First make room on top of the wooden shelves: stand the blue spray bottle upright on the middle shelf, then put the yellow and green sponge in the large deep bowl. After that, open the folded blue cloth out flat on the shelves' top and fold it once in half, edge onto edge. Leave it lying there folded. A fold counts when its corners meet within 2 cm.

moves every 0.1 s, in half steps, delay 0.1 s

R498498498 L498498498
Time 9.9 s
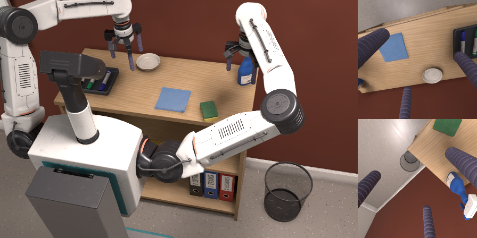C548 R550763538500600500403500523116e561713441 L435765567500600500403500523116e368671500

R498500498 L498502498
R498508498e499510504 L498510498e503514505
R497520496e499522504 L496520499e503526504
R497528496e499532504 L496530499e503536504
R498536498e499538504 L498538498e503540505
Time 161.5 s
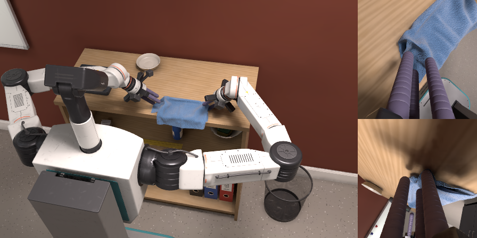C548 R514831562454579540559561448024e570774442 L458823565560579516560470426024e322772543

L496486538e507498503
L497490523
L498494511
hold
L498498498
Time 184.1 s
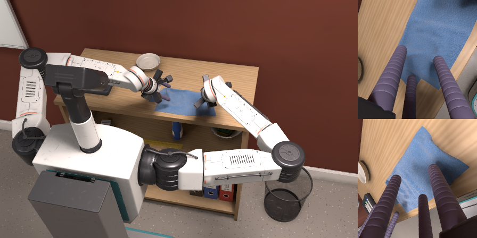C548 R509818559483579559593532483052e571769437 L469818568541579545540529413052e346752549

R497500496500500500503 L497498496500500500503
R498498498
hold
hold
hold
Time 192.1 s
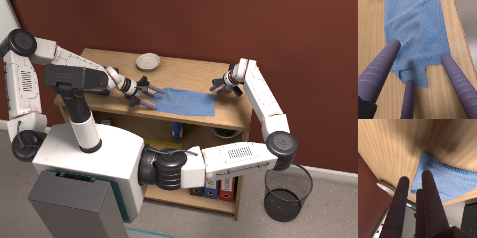C548 R522821575454579540560561448026e568774452 L458830571574567511480537409076e342721539

L490504500500514500500
L492502500500514500495
L490504500500516500500
L490502500500516500495
L490504500500514500500
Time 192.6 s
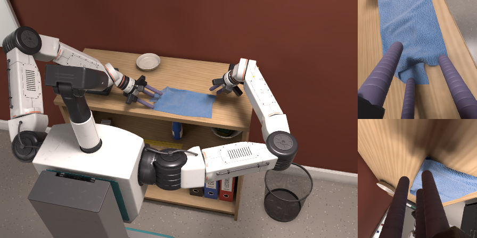C548 R522820575454579540560561448026e568774452 L456830572575566501468537413062e348717537

L492502502500514500495
L492504502500514500500
L492502502500514500495
L492504502500514502500
L493504504500512502494
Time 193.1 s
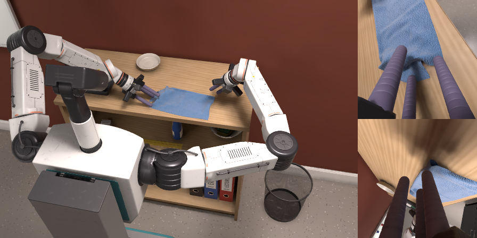C548 R522820575454579540560561448026e568774452 L455831572574566491457537418051e352717538

L493504504500512500500
L494502501500512500495
L493504504500510500500
L495502503500508500495
L495504503500508500500
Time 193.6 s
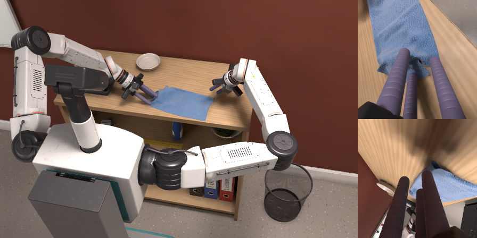C548 R522821575454579540560561448026e568774452 L453832574573567483448537423035e355718538

L496504503500508500496
L495504503500508500500
L496502503500508500497
L496504503
L496502501500502500500
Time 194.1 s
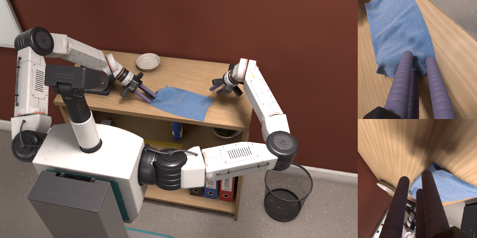C548 R522820575454579540560561448026e568774452 L453832575571566478443537427027e358719540

hold
L498502498
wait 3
L498502498500498502504
L499502496500496502509
L499500496500494500500
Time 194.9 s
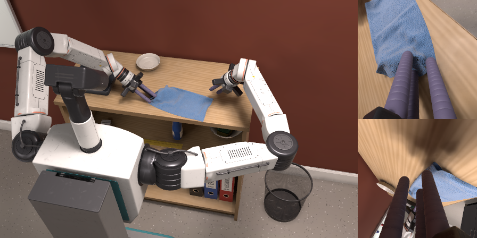C548 R522820575454579540560561448026e568774452 L453832575571567478443537427028e358719540

L499502494500492502509
L501502494500490502500
L501504494500488502507
L502502491500486500500
L502504491500484500508
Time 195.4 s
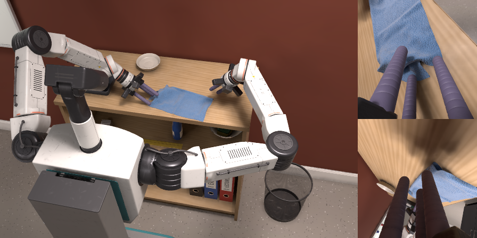C548 R522820575454579540560561448026e568774452 L454831574573567485450537422049e356717538

L504502491500484500500
L504504491500484502507
L506502491500482502500
L506504491500482500507
L507502492500484500500
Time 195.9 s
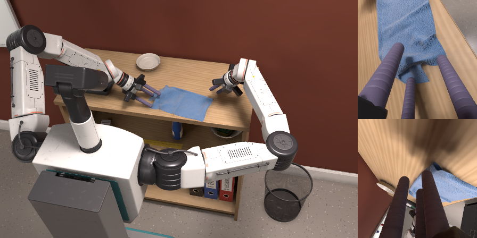C548 R522821575454579540560561448026e568774452 L455830573574567497462537415067e352715537

L505504493500484500506
L507502494500484500500
L505504493500484500506
L507504494500484500500
L505504495500484500504
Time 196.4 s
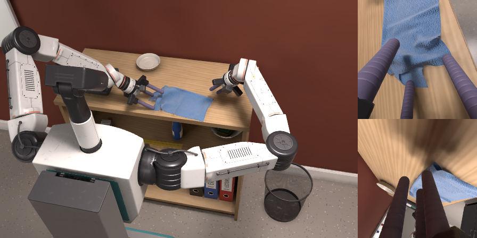C548 R522820575454579540560561448026e568774452 L457830572574567508475537411080e347717537

L505504495500486500500
L504504497500488500500
L504504497500492500500
L501502496500494500500
L499498496
